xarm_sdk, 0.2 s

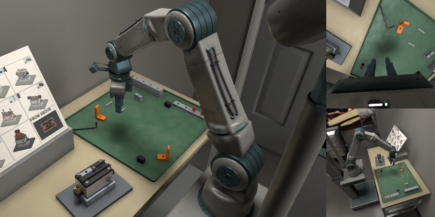R 538 -78 155, 0 0 -100, 54 -84 0, 27. Base. Camera -101 662 922, 41 -67 -62, -81 -58 8
arm.set_servo_cartesian([537.9, -77.9, 155.1, 180.0, 0.0, 33.0])
arm.set_gripper_position(210)
base.move(0.0, 0.0, 0.0)

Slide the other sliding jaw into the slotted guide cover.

arm.set_servo_cartesian([562.3, -138.0, 151.1, 180.0, 0.0, 22.5])
base.move(-0.1, 0.1, 0.0)
